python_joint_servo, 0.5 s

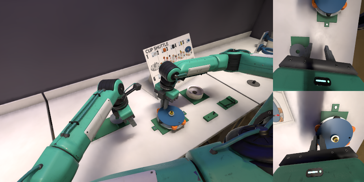R joints 72 5 -84 94 -108 95 163, 494 101 920, 0 -1 -100, -97 -24 1, 9. L joints 57 70 -65 119 94 -77 -51, 471 299 947, -3 -35 -94, -100 9 0, 44. Torso joints 664. Base. Camera 80 485 1471, 68 -36 -64, -47 -88 0
right.servo_j([1.260, 0.091, -1.472, 1.637, -1.878, 1.666, 2.845])
right.gripper.move(0.009)
left.servo_j([1.002, 1.229, -1.132, 2.070, 1.634, -1.341, -0.897])
left.gripper.move(0.044)
torso.move(0.664)
base.move(0.000, 0.000, 0.000)

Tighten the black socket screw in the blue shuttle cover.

right.servo_j([1.260, 0.089, -1.472, 1.634, -1.876, 1.667, 2.844])
right.gripper.move(0.024)
